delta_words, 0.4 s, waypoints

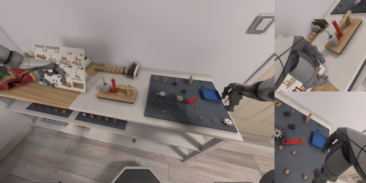R 413 372 288, -1 100 1, 38 -1 93, 29, tips 15 19 122, 16 82 124, 7 47 80, -11 44 71. L -405 325 378, 0 100 0, -63 0 -78, 30, tips 15 -28 135, 26 -74 136, 7 -74 135, -11 -44 71. Base. Head 0 46. Camera 529, 0 72 70, 100 0 0

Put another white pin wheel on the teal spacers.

R right 77 down 42 near 26 tipnear 1 cw 2 open 1t500500500i499500500m500500499r500500499 L right 0 close 1t500500500r500500500 B500500500 E500500
